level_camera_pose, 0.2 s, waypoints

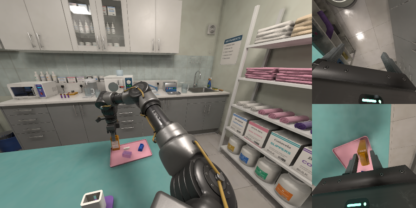R -281 453 583, 0 100 0, -21 0 98, 36. L -548 294 -319, 0 100 0, -44 0 -90, 110. Base. Head -64 20. Camera 557, 0 34 94, 100 0 0
R430613396500600500479500598036 L363573170500600500456500410110 B500500500 E500500

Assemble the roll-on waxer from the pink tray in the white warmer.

E501500
